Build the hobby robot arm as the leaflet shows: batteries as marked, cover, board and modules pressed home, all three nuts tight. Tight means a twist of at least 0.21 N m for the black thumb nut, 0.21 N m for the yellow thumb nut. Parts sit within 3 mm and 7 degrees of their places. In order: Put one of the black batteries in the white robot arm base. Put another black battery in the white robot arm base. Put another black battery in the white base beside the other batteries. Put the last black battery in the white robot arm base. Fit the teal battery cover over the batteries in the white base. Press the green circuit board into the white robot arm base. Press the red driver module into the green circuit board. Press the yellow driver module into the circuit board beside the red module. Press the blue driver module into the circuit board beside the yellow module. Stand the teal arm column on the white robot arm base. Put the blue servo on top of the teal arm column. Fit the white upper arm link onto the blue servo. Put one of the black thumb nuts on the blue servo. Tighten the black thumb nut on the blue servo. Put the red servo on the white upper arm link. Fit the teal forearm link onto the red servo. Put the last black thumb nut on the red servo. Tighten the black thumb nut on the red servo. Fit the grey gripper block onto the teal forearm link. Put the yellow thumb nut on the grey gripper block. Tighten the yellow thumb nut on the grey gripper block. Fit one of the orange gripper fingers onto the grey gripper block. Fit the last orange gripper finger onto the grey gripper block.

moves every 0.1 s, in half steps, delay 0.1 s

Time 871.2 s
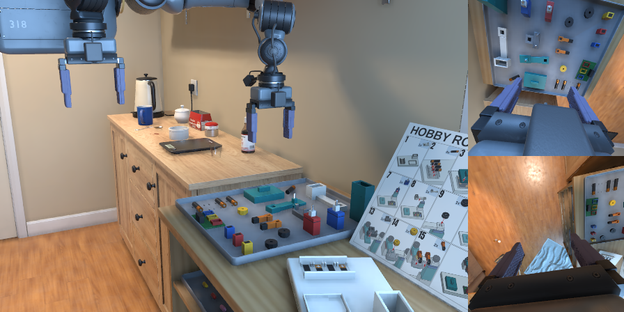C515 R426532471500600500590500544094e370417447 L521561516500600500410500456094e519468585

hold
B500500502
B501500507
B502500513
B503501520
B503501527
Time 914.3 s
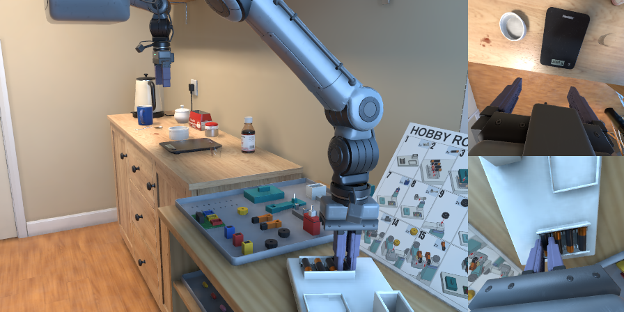C515 R550603430500600499400500498012e499478425 L428543672500600500542500409094e359450671

R496502501
hold
hold
R499482502
R498460507500502500500
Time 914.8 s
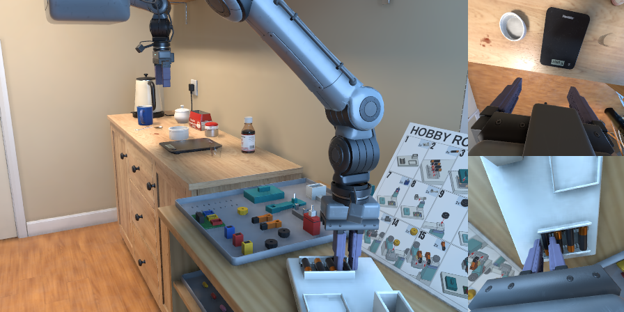C515 R550603430500600500400500498016e499478426 L428543672500600500542500409094e359450671

R491454529502508500500
R485460557500516500509
R475472586500526500500
R470480606500532500500
R467486611500534500500
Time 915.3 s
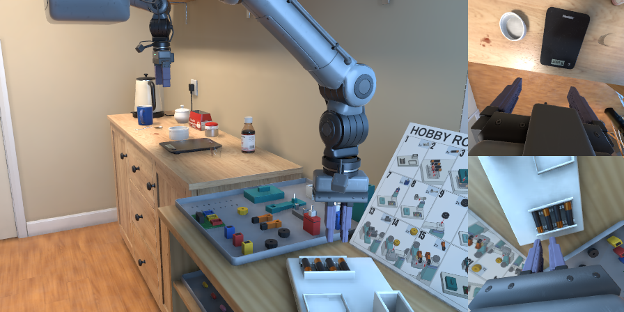C515 R547592442500600500401500510016e497472420 L428543672500600500542500409094e359450671

R467486613500532500500
R467486613500532502500e521512528
R469488612502534501500
R469492612502534500500
R465498611500534500500
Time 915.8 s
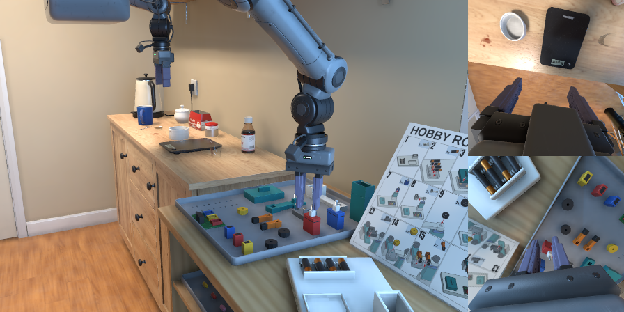C515 R538588473500600500409500541025e501475426 L428543672500600500542500409094e359450671

R466506613500534502500
R469514612500532502500
R469518610500532500500e525542576
R467518611500534500500e522540581
R467518611500534500500e515542587
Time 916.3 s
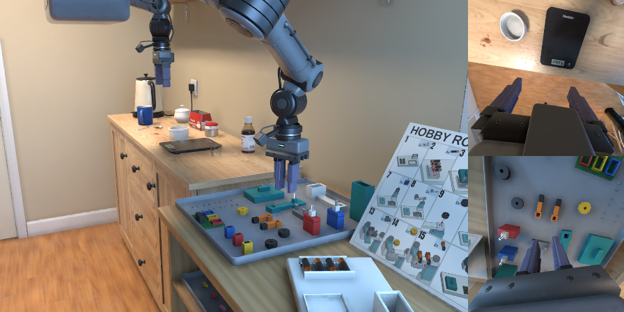C515 R529591504500600500426500567025e508486443 L428543672500600500542500409094e359450671

R467518611500532500500e509542588
R469518604500530500500e503538588
R473516595500528500500e497534581
R480512571500522500500e497524563
R486508546500514500500
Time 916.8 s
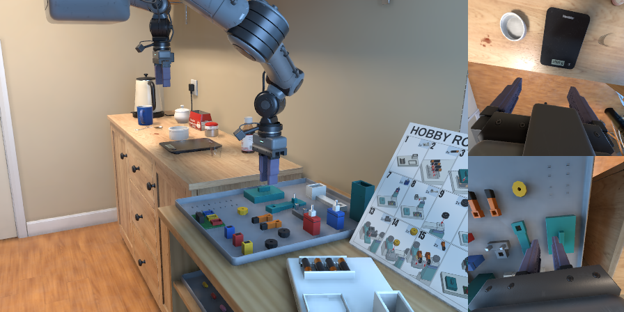C515 R521596533500600500450500586025e510497467 L428543672500600500542500409094e359450671

R495502522
R498500507500502500500
hold
hold
R500516500502500500500
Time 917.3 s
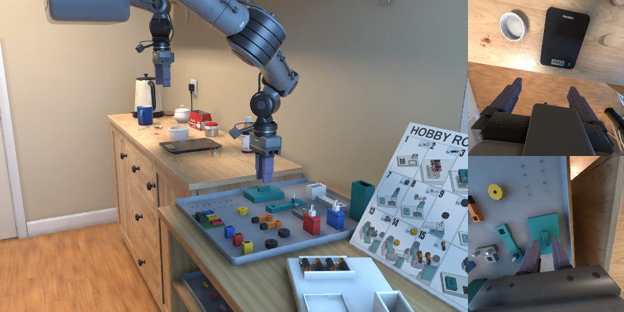C515 R519597540500600499456500590025e509499473 L428543672500600500542500409094e359450671

R500532500
R498536499
R500528500
R500518500
hold
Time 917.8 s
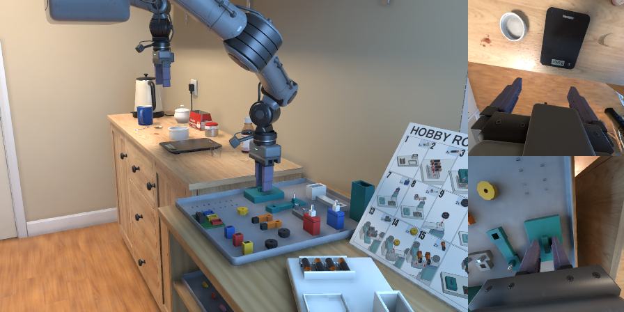C515 R519603540500600500456500590025e507502474 L428543672500600500542500409094e359450671

hold
R500498500502500500475
hold
hold
hold
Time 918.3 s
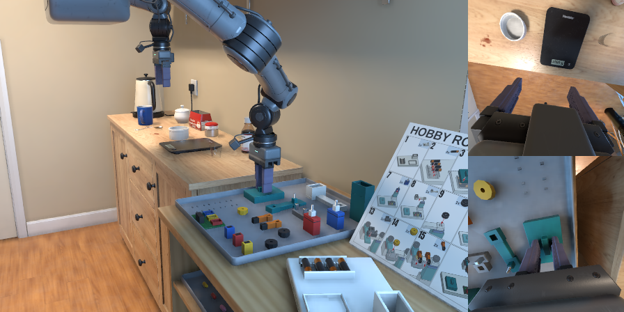C515 R519604540500600501456499590025e507502473 L428543672500600500542500409094e359450671

hold
hold
hold
hold
R500480498
R501458494
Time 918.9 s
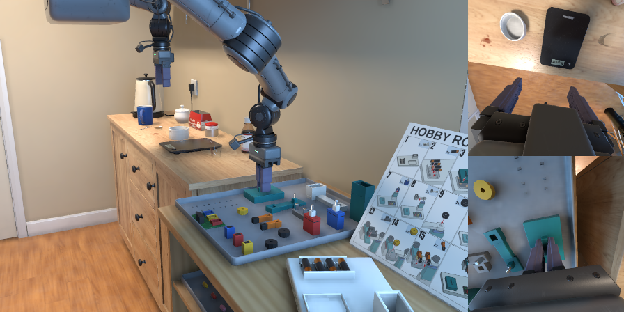C515 R519604540500600501456499590011e507502473 L428543672500600500542500409094e359450671

R509446471500504500500
R513446441498508500500
R518456413498510500500e505464419
R522466396500510500500e498460406
R523472390500512500500e489460402
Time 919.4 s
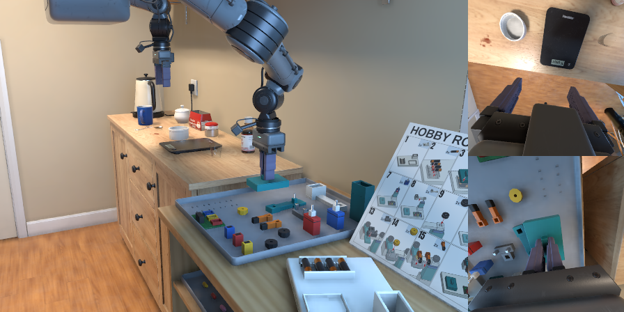C515 R521591528500600500460500592011e509495460 L428543672500600500542500409094e359450671

R522476388500514500500
R522476388500514500500
R522478388500512500500
R525482389500512500500
R524490387500512502500
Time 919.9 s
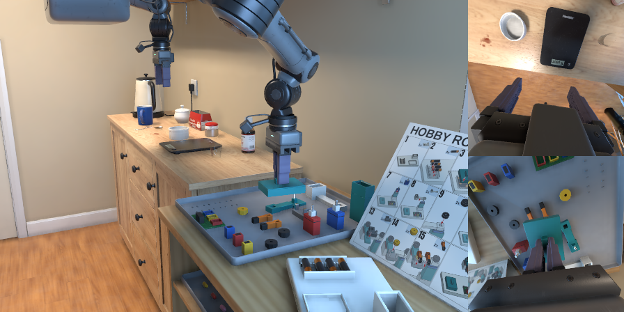C515 R528584497501600501472500596011e503484434 L428543672500600500542500409094e359450671

R524496385500514500500
R524502385500514500500
R525510389500512500500
R525520389500512500500
R522526388500514500500
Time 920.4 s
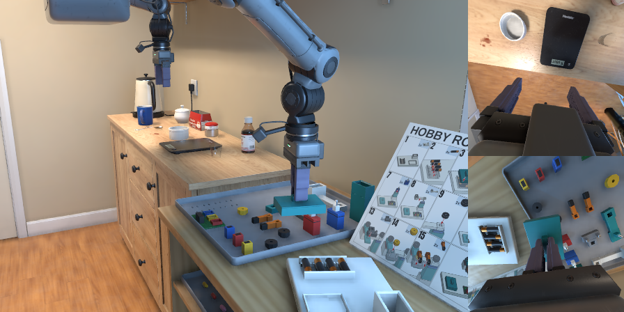C515 R534584465500600501484499599011e494473418 L428543672500600500542500409094e359450671

R523526390500514498500
R522524396500512498500e491488490
R519524407500510500500
R516516430500508500500
R507512453
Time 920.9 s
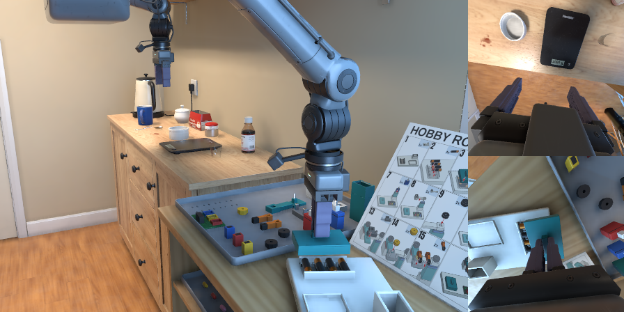C515 R540590436501600501496499600011e490470414 L428543672500600500542500409094e359450671

R505506476498502499500
hold
hold
hold
R500504500500502502500
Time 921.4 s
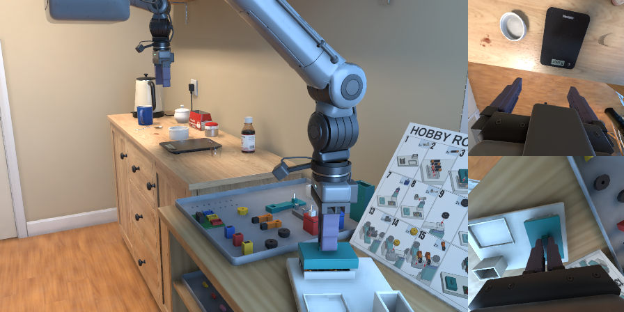C515 R541592430501600500498500600011e490470414 L428543672500600500542500409094e359450671

R500510502
R500512502
R500510500
R500510500
R500512500
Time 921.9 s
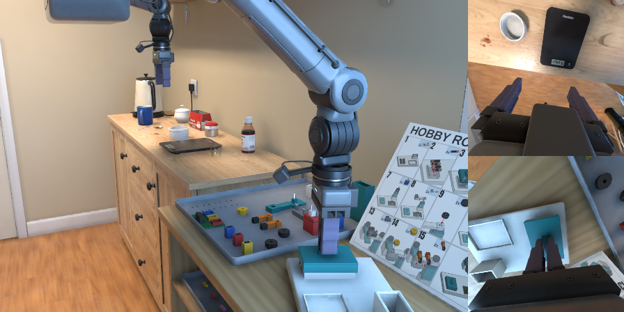C515 R541594430500600500499500600011e490472415 L428543672500600500542500409094e359450671

R500512500
R500510500
R500510500
R500512500
R500512502
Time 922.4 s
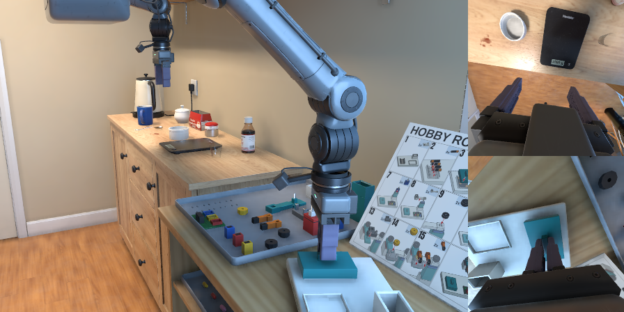C515 R541597430500600500499500600011e491474416 L428543672500600500542500409094e359450671

R500516502
R500520502
R500524500
R500500502
hold
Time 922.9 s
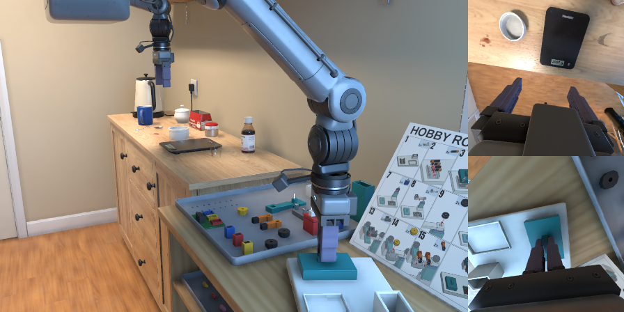C515 R541598430500600500499500600011e491474416 L428543672500600500542500409094e359450672

R500500502500500500500
hold
hold
hold
R500488502
R500478502
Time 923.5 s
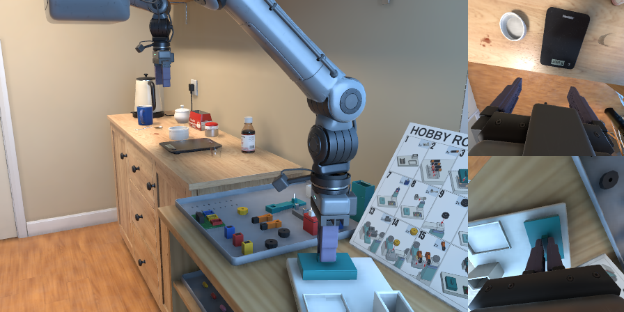C515 R541598430500600500499500600011e491474416 L428543672500600500542500409094e359450671

R502468500
R504466499
R504476499
hold
hold
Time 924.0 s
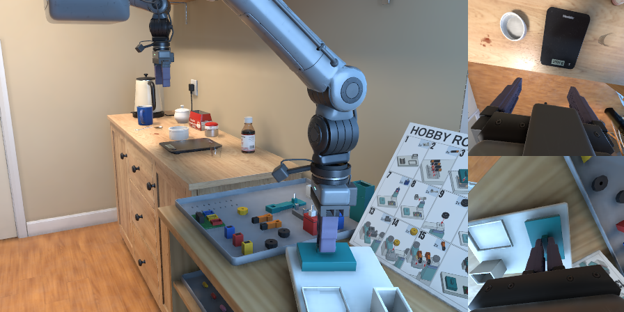C515 R541593430500600502499498600011e490471414 L427543672500600500542500409094e359450671

hold
R507486494496500499500
R508482492494498499500
R508484492
hold
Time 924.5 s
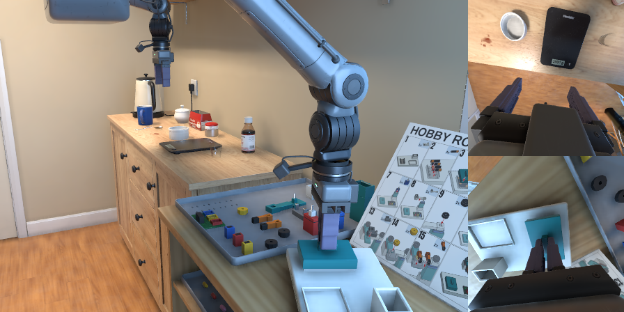C515 R542591430500600500498500600011e490471414 L427543673500600500542500409094e359450672

R496502499498500500500
hold
hold
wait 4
R500502500
hold
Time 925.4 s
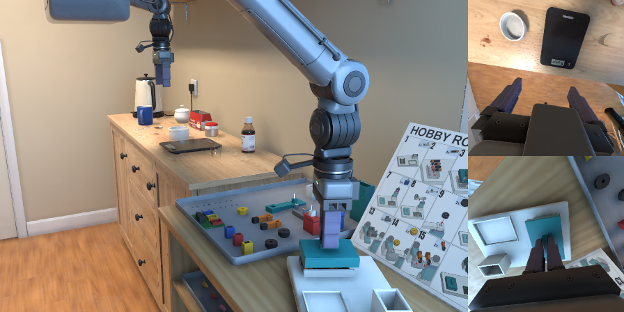C515 R541591429500600498498502600011e490470414 L428543672500600500542500409094e359450671

hold
hold
R499500502
R499504504502500500500
R499508506
R500510508502500500500
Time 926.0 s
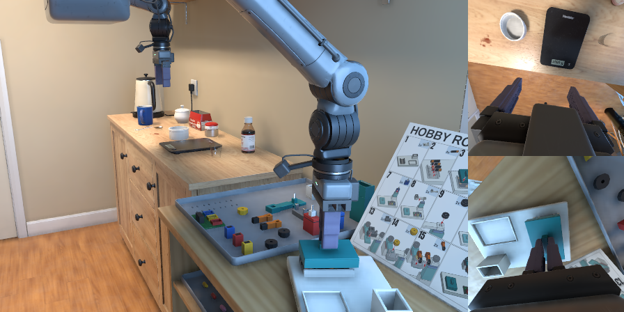C515 R541591430501600499498501600011e490471414 L428543672500600500542500409094e359450671

R500510508
R499508506
R501510504
R500512502502500500500
R500512502
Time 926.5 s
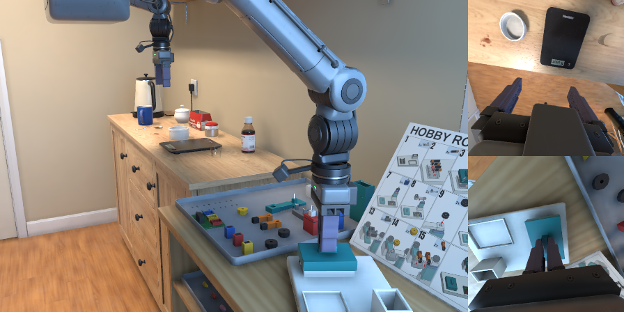C515 R541594431500600499499501600011e490472415 L428543672500600500542500409094e359450672

R500510502
R501512504
R501512504
R500512502
R500512502
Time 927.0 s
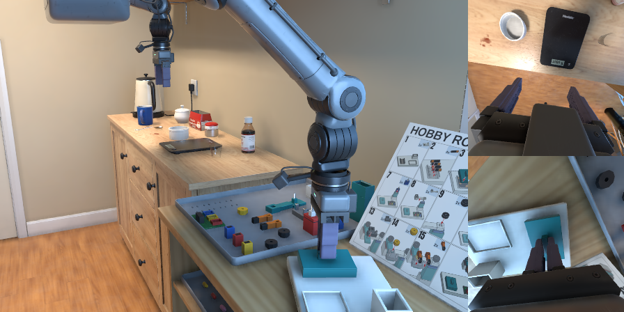C515 R541597431501600500499500600011e491474416 L428543672500600500542500409094e359450671

R500516502
R500520502
R500524500
R500500500
hold
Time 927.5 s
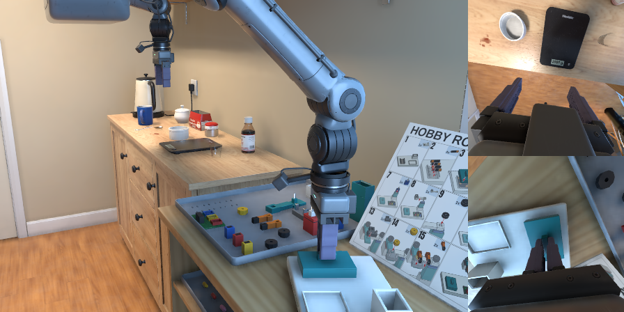C515 R541598431501600501499500600011e491475416 L428543672500600500542500409094e359450672

hold
hold
hold
hold
R502488500
R502478500
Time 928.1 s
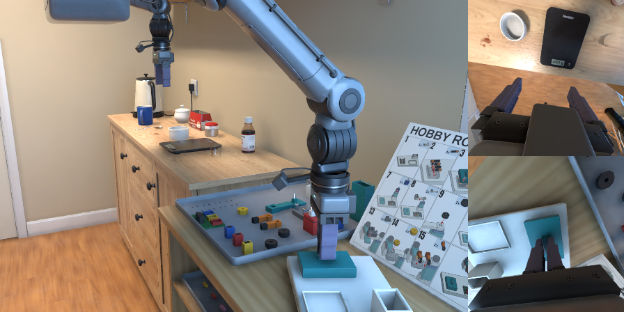C515 R541598431501600500499500600011e491475416 L428543672500600500542500409094e359450671

R502468500
R504468499
R504478499
R504478499
hold
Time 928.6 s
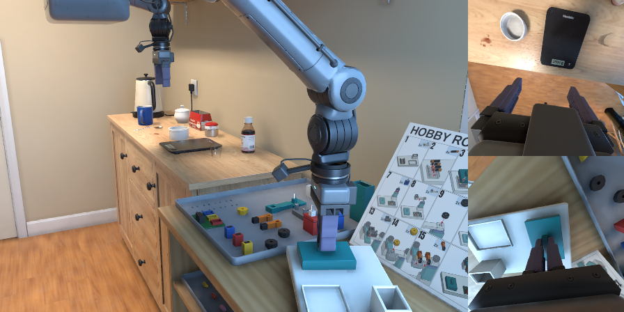C515 R541593432501600502499498600011e490472414 L427543672500600500542500409094e359450671

R503488497
hold
hold
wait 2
R504496499496500499500
R502500501494500499500
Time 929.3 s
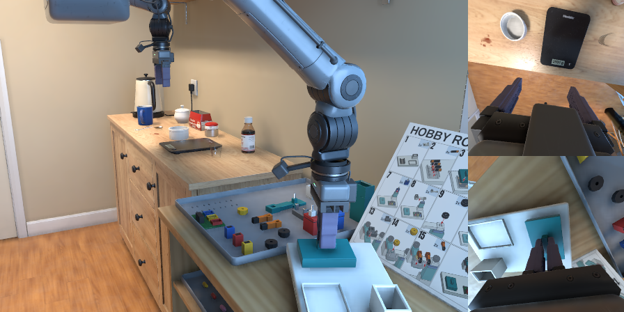C515 R541592432501600502499498600011e489471414 L427543672500600500542500409094e359450671

R503502503
R502502501
R502502501
R502504500
R501506498
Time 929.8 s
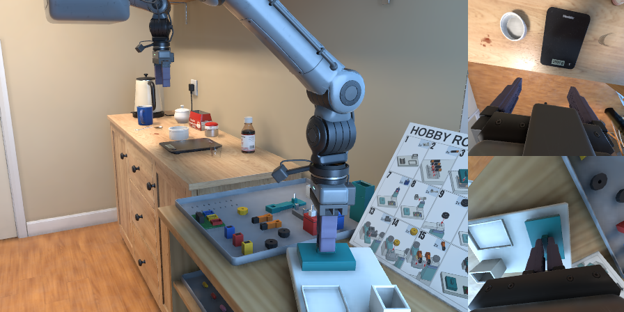C515 R541595433501600499499501600011e490473415 L427543672500600500542500409094e359450671

R503506495
R503506495
R502506493498498500500
R501506494
R500508492
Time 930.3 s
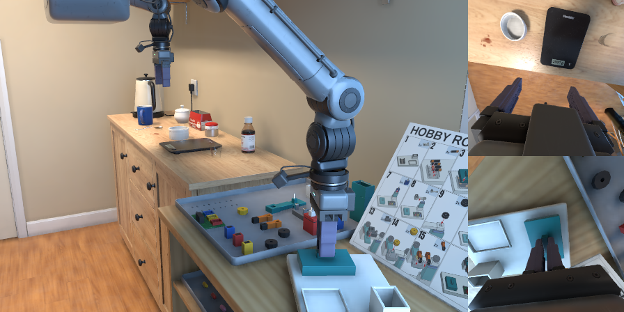C515 R541597433501600499499501600011e491475417 L427543673500600500542500409094e359450672

R500512492
R502492500500500500500
hold
hold
hold
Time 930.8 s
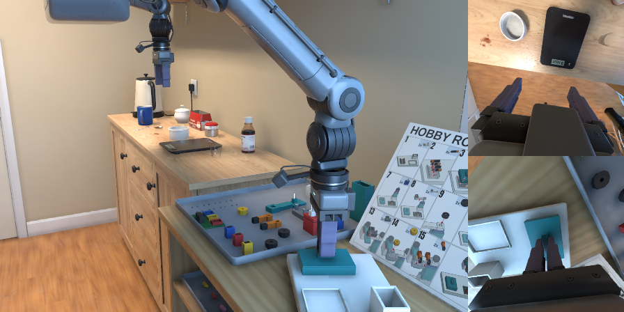C515 R541597433501600499499501600011e491475417 L427543672500600500542500409094e359450671

hold
hold
R501482498
R500472498
R502468500
R502470501
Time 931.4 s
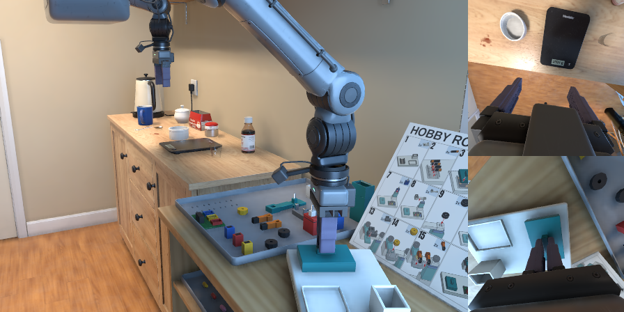C515 R541595433501600500499500600011e490474415 L428543672500600500542500409094e359450671

R502478501
R502486500
hold
hold
R503492495
R502492493498498500500
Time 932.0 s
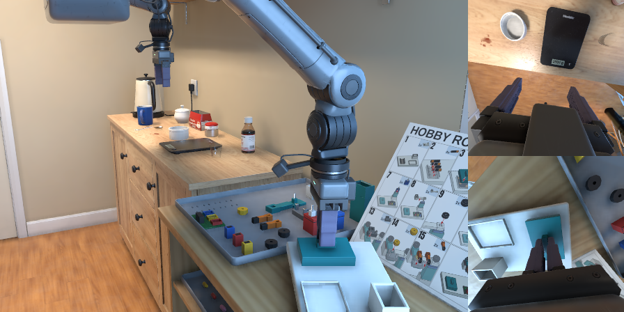C515 R541592433501600500500500600011e490472414 L427543672500600500542500409094e359450671

R502492491
hold
R502492493498498499500
hold
hold
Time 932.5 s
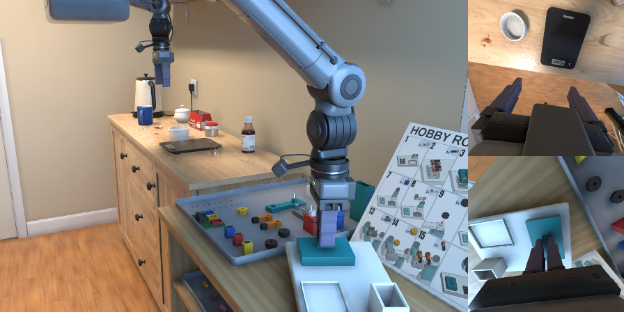C515 R541592433501600500499500600011e490471414 L427543673500600500542500409094e359450672

hold
R505498495
R507502496
R507504496
R505504497498498500500
R503504495
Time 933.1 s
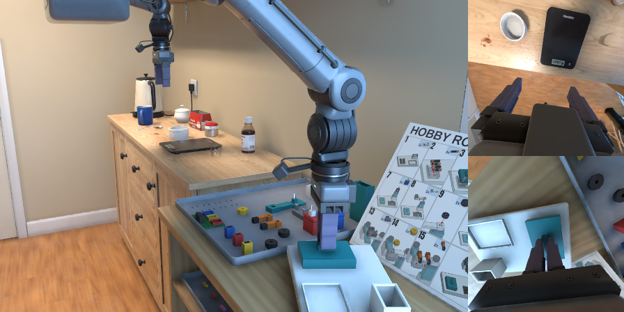C515 R541594433501600499499501600011e490473415 L427543673500600500542500409094e359450671

R502504493
R502504493
R503506495
R503506495
R502506493
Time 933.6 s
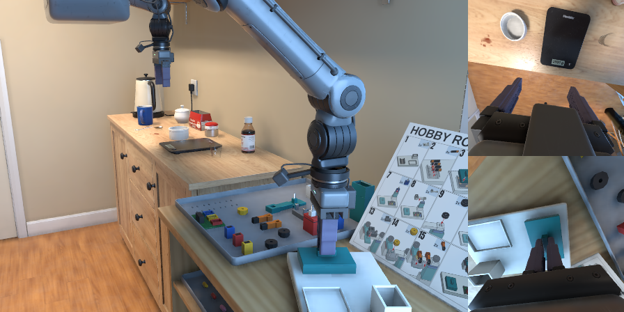C515 R541597434501600499498501600011e491475416 L427543673500600500542500409094e359450671

R502504491
R502510491
R502514491
R501490498500500500500
hold
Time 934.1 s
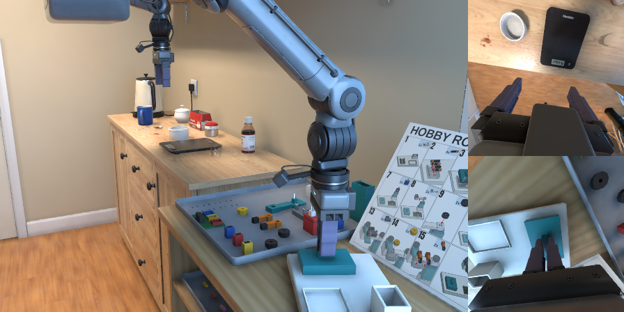C515 R541597434501600500498500600011e491475417 L428543672500600500542500409094e359450672

hold
R502494500
hold
hold
R502484500
R502474500
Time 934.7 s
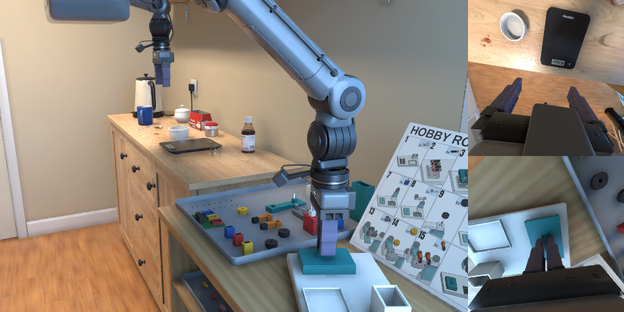C515 R541597434501600500498500600011e491475417 L428543672500600500542500409094e359450671

R502470500
R502472501
R502480500
R502488500
hold
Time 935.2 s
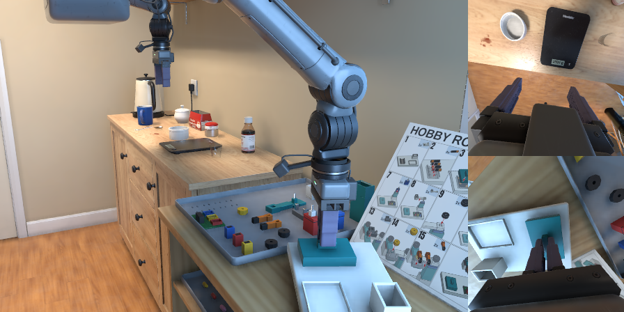C515 R541592434500600500499500600011e490472415 L427543672500600500542500409094e359450671

hold
R502494501
R505498503
R505502505
R505502505498498500500
R504504501
R500510498
